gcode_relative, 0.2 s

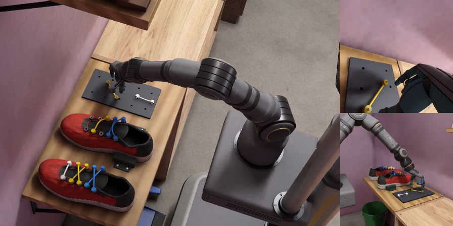R 535 -100 49, 0 0 -100, 69 -72 0, 36, tips 13 6 105, 13 72 106, 5 37 62. Base. Camera 217 901 1515, 7 -54 -84, -95 -30 11

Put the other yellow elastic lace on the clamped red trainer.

G91 G1 X0.4 Y1.6 Z-12.3 A0.0 B0.0 C0.0 S35.2
